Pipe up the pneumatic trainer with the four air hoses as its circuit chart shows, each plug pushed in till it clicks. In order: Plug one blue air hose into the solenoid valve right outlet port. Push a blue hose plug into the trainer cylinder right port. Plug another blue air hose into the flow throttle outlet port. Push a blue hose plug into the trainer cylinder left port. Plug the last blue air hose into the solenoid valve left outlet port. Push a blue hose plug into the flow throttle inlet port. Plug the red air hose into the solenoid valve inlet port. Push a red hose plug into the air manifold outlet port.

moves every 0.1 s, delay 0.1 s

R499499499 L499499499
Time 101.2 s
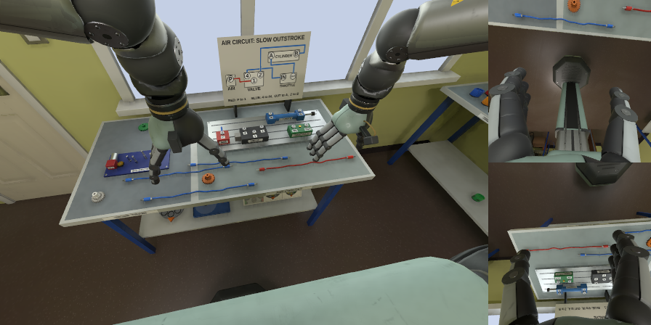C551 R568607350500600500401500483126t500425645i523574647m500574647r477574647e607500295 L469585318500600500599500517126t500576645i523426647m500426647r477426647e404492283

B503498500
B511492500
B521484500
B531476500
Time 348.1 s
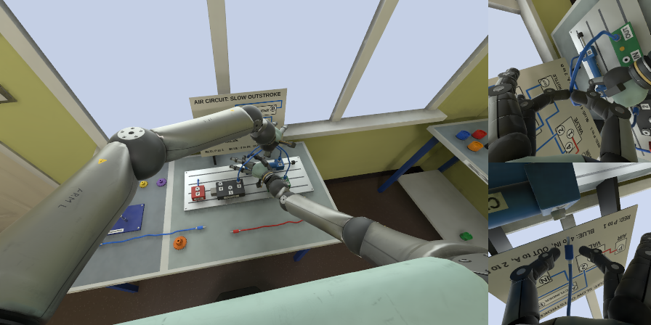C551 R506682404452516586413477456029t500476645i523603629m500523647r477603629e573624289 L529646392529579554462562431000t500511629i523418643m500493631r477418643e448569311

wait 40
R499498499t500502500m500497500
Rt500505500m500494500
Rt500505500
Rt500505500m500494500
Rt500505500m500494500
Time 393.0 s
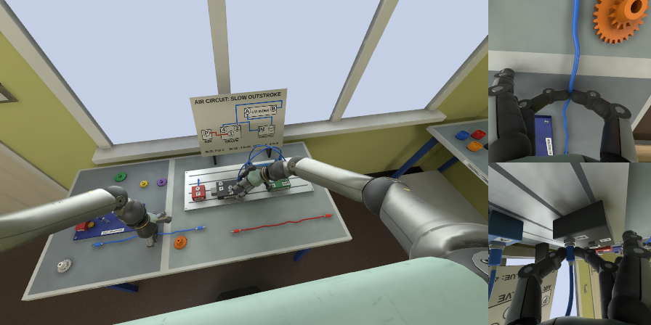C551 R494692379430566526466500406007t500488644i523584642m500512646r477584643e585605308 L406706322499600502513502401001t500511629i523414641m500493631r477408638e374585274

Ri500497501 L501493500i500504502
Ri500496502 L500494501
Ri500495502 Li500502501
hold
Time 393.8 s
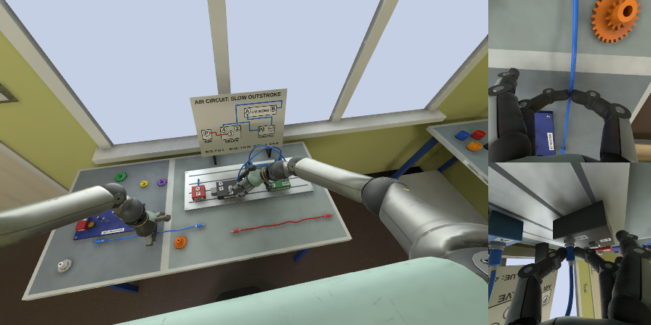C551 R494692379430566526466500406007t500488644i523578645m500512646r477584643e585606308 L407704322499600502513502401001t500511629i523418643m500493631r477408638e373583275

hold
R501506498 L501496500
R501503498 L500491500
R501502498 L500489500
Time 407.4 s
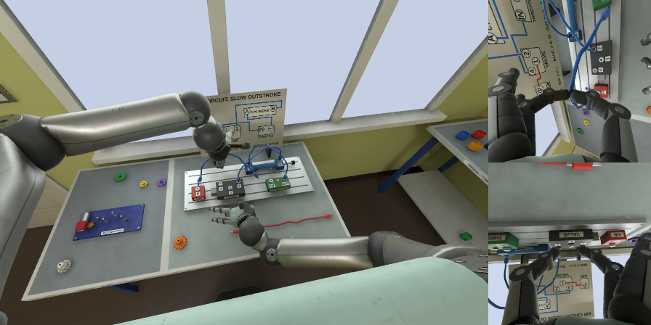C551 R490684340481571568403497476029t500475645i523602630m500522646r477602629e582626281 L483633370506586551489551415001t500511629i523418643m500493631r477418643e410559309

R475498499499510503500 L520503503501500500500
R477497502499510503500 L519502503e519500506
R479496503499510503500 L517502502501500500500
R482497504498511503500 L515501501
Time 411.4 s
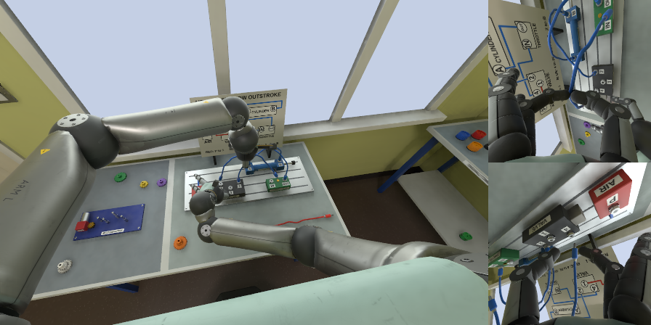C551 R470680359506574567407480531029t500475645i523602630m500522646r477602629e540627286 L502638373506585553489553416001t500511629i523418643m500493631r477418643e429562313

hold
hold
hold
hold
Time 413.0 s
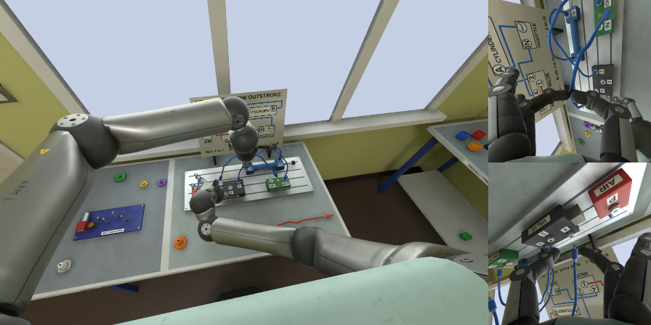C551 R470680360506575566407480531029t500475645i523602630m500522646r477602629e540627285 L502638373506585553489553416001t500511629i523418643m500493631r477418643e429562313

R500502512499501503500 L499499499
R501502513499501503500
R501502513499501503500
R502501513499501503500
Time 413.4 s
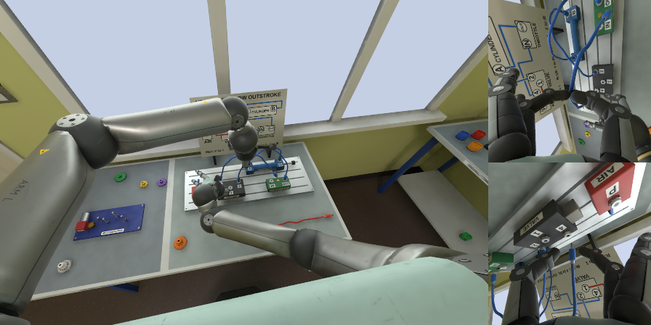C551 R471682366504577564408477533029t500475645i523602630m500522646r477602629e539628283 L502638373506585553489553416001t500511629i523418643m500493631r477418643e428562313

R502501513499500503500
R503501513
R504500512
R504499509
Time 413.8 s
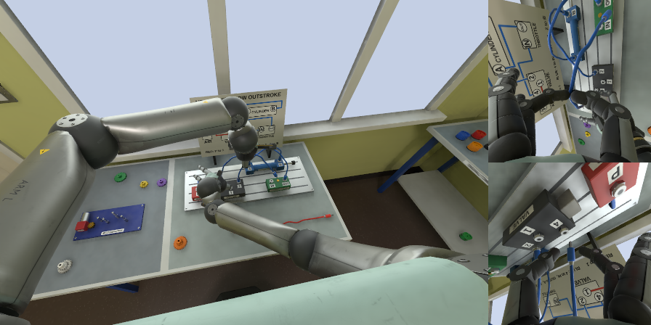C551 R472683372502577563409475533029t500475645i523602630m500522646r477602629e539628283 L502638373506585553489553416001t500511629i523418643m500493631r477418643e428562313

R502499506
R501499503
hold
hold
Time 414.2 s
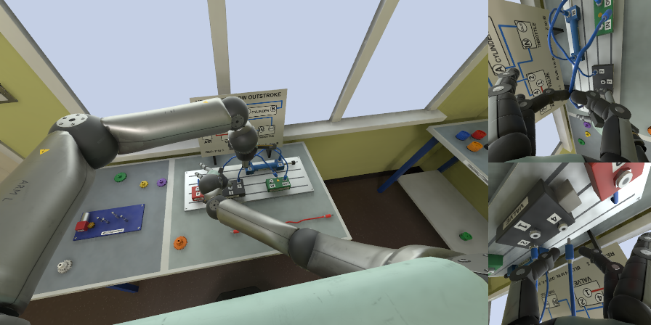C551 R472683374502577563409475533029t500475645i523602630m500522646r477602629e539627284 L502638373506585553489553416001t500511629i523418643m500493631r477418643e428562313

R500499500t500501500i500501499m500499500
R500499501t500504500m500496500
R500499501
R500499500t500504500m500496500
Rt500504500m500496500
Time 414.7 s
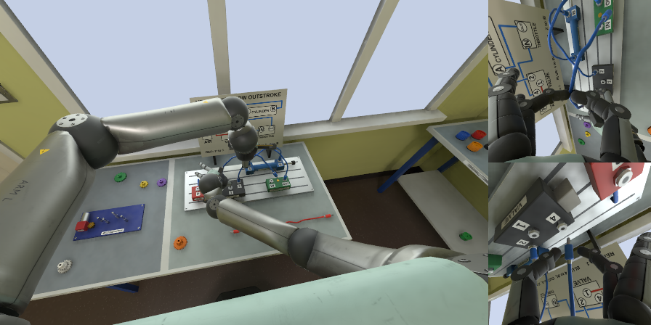C551 R472683375502577564409475533023t500478644i523601631m500519646r477602629e538627284 L502638373506585553489553416001t500511629i523418643m500493631r477418643e428562313

Rt500504500m500496500
Rt500504500m500496500
Rt500504500m500496500
Rt500504500m500496500
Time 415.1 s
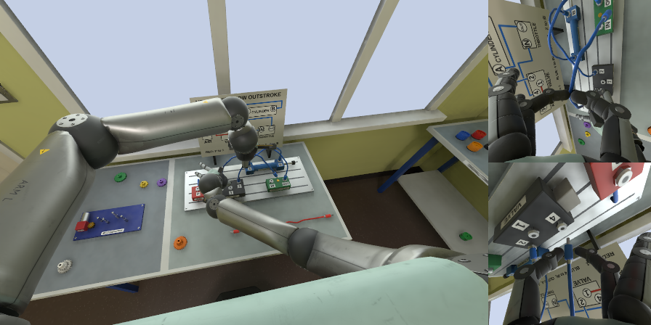C551 R472683375502577564409475533014t500483644i523601631m500514646r477602629e538627284 L502638373506585553489553416001t500511629i523418643m500493631r477418643e428562313

Rt500504500m500496500
Rt500504499m500492497
Rt500514493i500499501m500476487r500495504
Rt500524487i500496504m500463476r500494505
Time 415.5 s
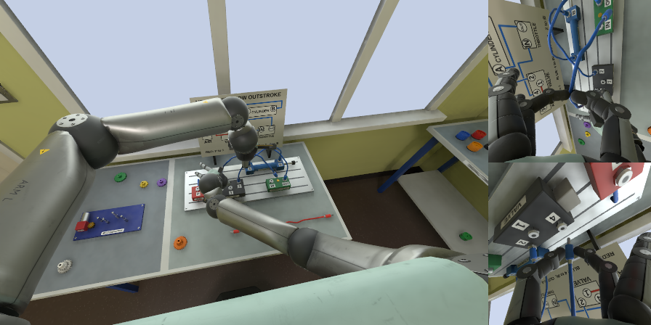C551 R472683375502577564409475533010t500485645i523601631m500512646r477602629e538627284 L502638373506585553489553416001t500511629i523418643m500493631r477418643e428562313

Rt500527484i500493506m500461473r500494505
Ri500493506r500494505
Ri500494505r500494505
Rt500526486i500495504r500493505
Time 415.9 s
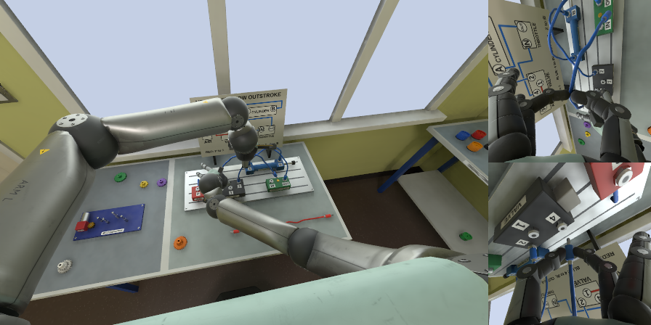C551 R472683375502577564409475533007t500487643i523594636m500511645r477595636e538627284 L502638373506585553489553416001t500511629i523418643m500493631r477418643e428562313

R500499499500500499500m500461473r500493504
R499499499500501498500 L499500499
R498499498500501496500i500499501r500495503 L497500499
R498499498500500495500r500493504 L495501498
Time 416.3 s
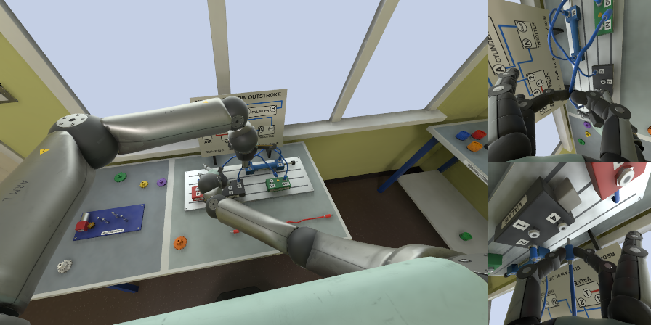C551 R472683375504577563409477534007t500487643i523589640m500511645r477587641e536626285 L501638373506585553489553416001t500511629i523418643m500493631r477418643e428562313

R498500498500500494500 L495501498
R498501498500500494500 L496501499
R499501498501500494500 L496501499
R500502499500500494500 L496501499e497498500
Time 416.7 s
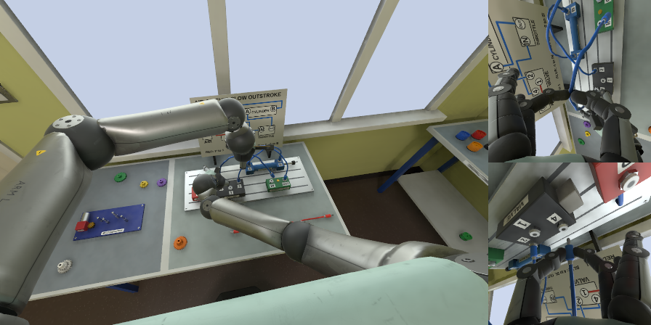C551 R471683374511577563407485534007t500487643i523589640m500511645r477581644e533624288 L500639373506585553489553416000t500511629i523418643m500493631r477418643e426563312

R499501499500500494500 L496501499
R499502499500500494500 L496500499
R500502499500501494500 L496501499
R500504498500501494500 L496501499
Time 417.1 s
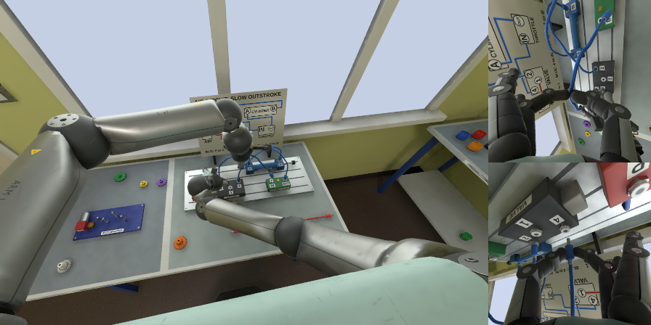C551 R471684374518575563406493534007t500487643i523589640m500511645r477581644e528621290 L498639373506585553489553416001t500511629i523418643m500493631r477418643e424562312

R500503499501500496500 L496501499
R501502499500500497500 L498501499
R501501499500500498500 L500500499
hold
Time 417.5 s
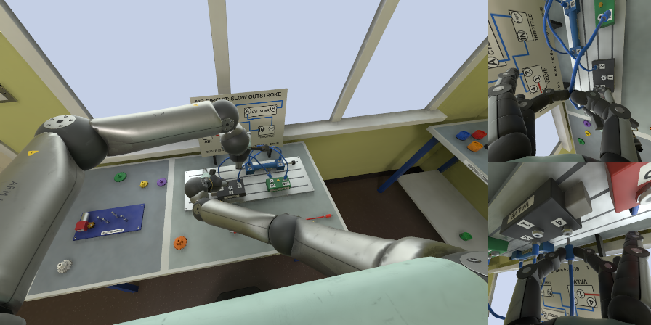C551 R471686374523574563406499534007t500487643i523589640m500511645r477581644e525619291 L496640373506585553489553416001t500511629i523418643m500493631r477418643e424562312

hold
hold
hold
L500499499
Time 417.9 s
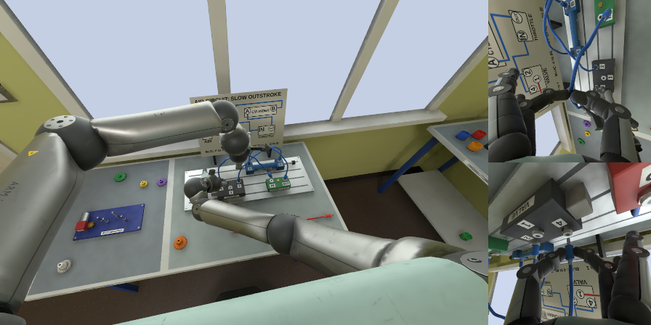C551 R471686374523574564406499534007t500487643i523589640m500511645r477581644e525619291 L496640373506585553489553416001t500511629i523418643m500493631r477418643e423562312

hold
hold
hold
hold
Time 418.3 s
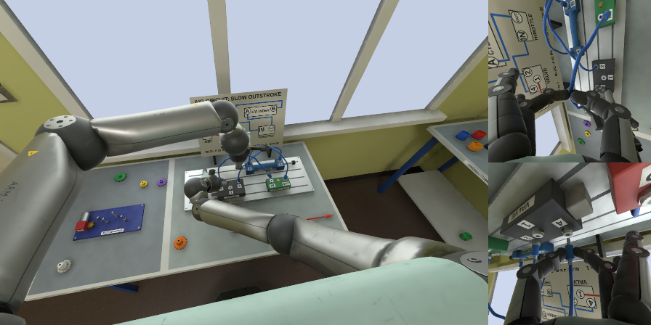C551 R471686374523574564406499534007t500487643i523589640m500511645r477581644e525619291 L496640374506585553489553416001t500511629i523418643m500493631r477418643e423562312

hold
hold
hold
hold
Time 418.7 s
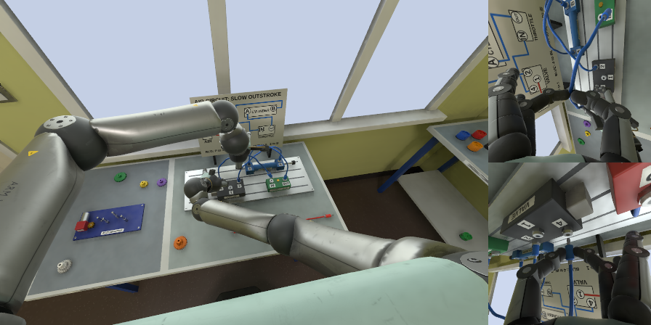C551 R471686374523574564406499534007t500487643i523589640m500511645r477581644e525619291 L496640373506585553489553416001t500511629i523418643m500493631r477418643e423562312

hold
hold
hold
hold
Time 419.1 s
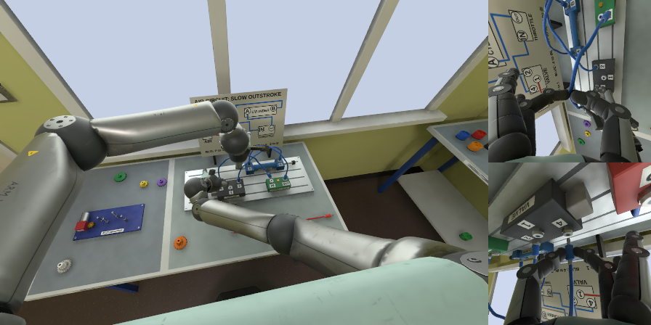C551 R471686374523574564406499534007t500487643i523589640m500511645r477581644e525619291 L496640373506585553489553416001t500511629i523418643m500493631r477418643e423562312

hold
hold
hold
hold
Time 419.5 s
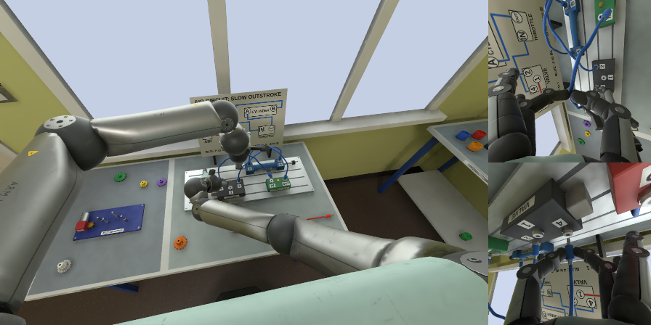C551 R471686374523574564406499534007t500487643i523589640m500511645r477581644e525619291 L496640373506585553489553416001t500511629i523418643m500493631r477418643e423562312

hold
hold
hold
hold
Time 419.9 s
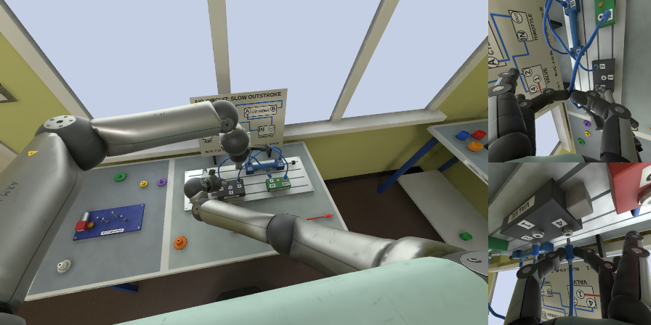C551 R471686374523574564406499534007t500487643i523589640m500511645r477581644e525619291 L496640373506585553489553416001t500511629i523418643m500493631r477418643e423562312

hold
hold
hold
hold
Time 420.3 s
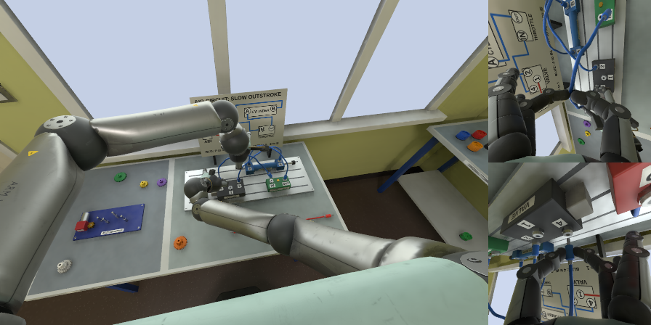C551 R471686374523574564406499534007t500487643i523589640m500511645r477581644e525619291 L496640373506585553489553416001t500511629i523418643m500493631r477418643e423562312

hold
hold
hold
hold
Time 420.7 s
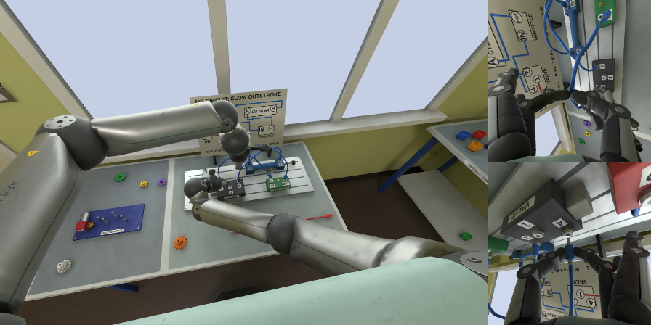C551 R471686374523574564406499534007t500487643i523589640m500511645r477581644e525619291 L496640373506585553489553416001t500511629i523418643m500493631r477418643e423562312

hold
hold
hold
hold
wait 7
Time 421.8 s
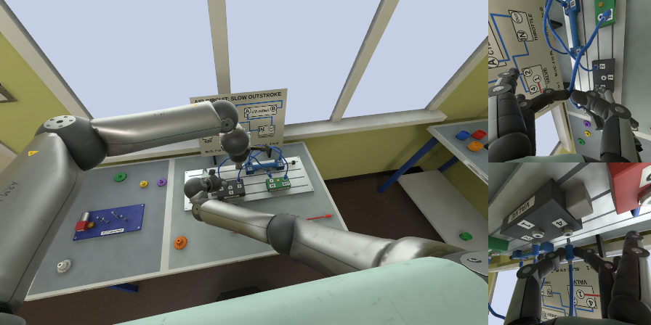C551 R471686374523574564406499534007t500487643i523589640m500511645r477581644e525619291 L496640373506585553489553416001t500511629i523418643m500493631r477418643e423562312

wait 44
R500500498 L501500499
R501501497 L501501499
R501502498 L500502498
R501503499 L500502498
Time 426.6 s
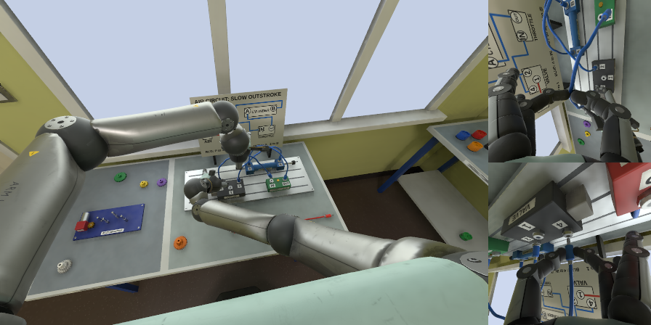C551 R471687374523574564406499534007t500487643i523589640m500511645r477581644e525620290 L496641373506585553489553416001t500511629i523418643m500493631r477418643e423563312

R500502499 L500502499
R500501498 L500501499
R500501498 L501501499
R501501499 L501502499
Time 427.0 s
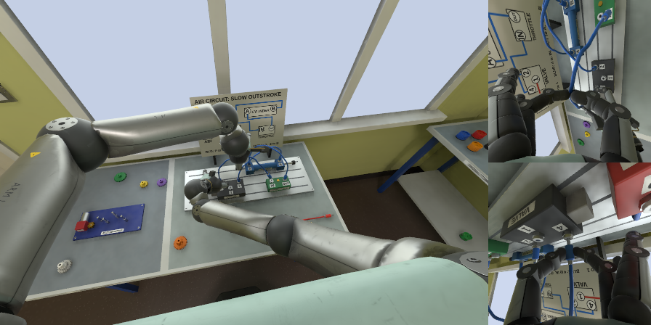C551 R471688374523574564406499534007t500487643i523589640m500511645r477581644e524620290 L496642374506585553489553416001t500511629i523418643m500493631r477418643e424563312

R501501499
R501502499 L500501498
R501502498 L500501498
R501502498 L500502499
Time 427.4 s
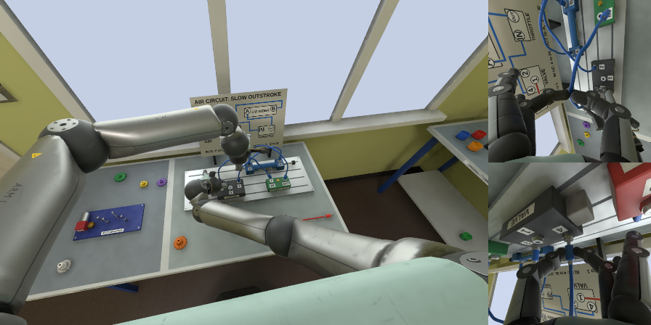C551 R471689374523574564406499534007t500487643i523589640m500511645r477581644e524620290 L496643374506585553489553416001t500511629i523418643m500493631r477418643e423564312

hold
R501501499 L501500499
hold
hold
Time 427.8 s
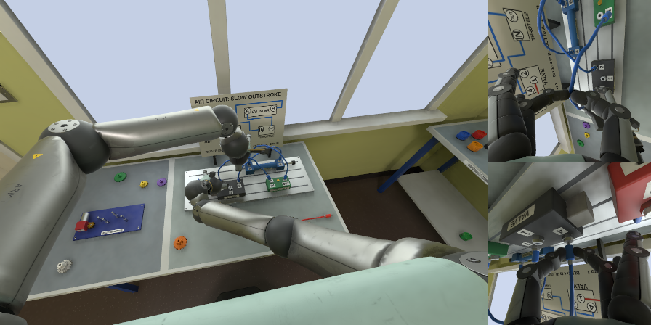C551 R471689374523574564406499534007t500487643i523589640m500511645r477581644e524620289 L496643374506585553489553416001t500511629i523418643m500493631r477418643e424564312

hold
hold
hold
hold
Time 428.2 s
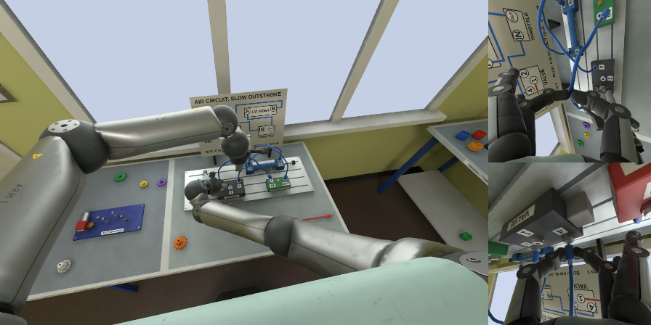C551 R471689374523574564406499534007t500487643i523589640m500511645r477581644e524620289 L496643374506585553489553416001t500511629i523418643m500493631r477418643e424564312

hold
hold
hold
hold
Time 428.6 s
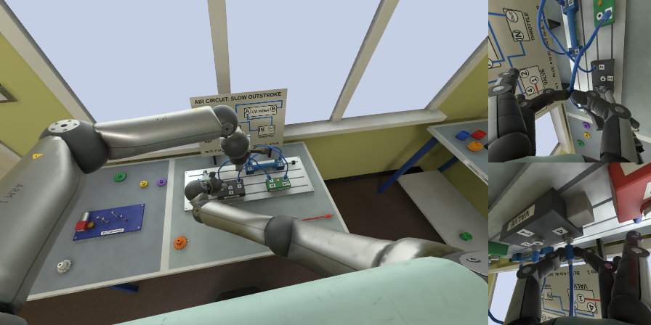C551 R471689374523574564406499534007t500487643i523589640m500511645r477581644e524620289 L496643374506585553489553416001t500511629i523418643m500493631r477418643e424564312

R501502499
R501503499
R501504499e500498503 L500500499
R501506499 L500501499
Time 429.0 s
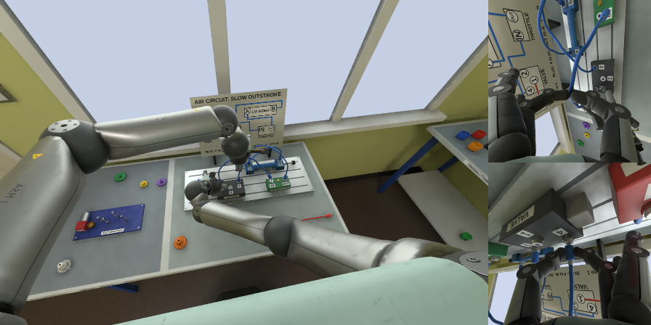C551 R471690374523573564406499534007t500487643i523589640m500511645r477581644e524619290 L496643374506585553489553416001t500511629i523418643m500493631r477418643e423564312

R501507499 L500502499
R500508498
R500509498e498499501 L500501500
R500507498 L500501500
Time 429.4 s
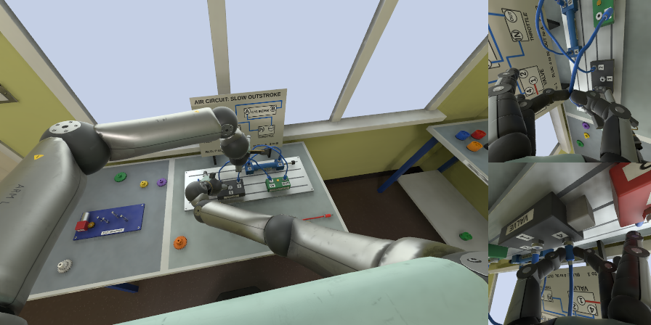C551 R471692375523573564406499535007t500487643i523589640m500511645r477581644e523619291 L496644374506585553489553416001t500511629i523418643m500493631r477418643e423565312

R501507498
R501509498e499500501 L500501500
hold
R501509498 L499501500
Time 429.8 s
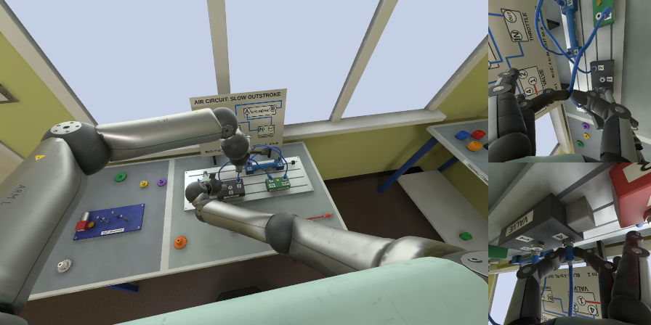C551 R470692375523573564406499535007t500487643i523589640m500511645r477581644e524619292 L496645374506585553489553416001t500511629i523418643m500493631r477418643e423565313

hold
hold
hold
hold
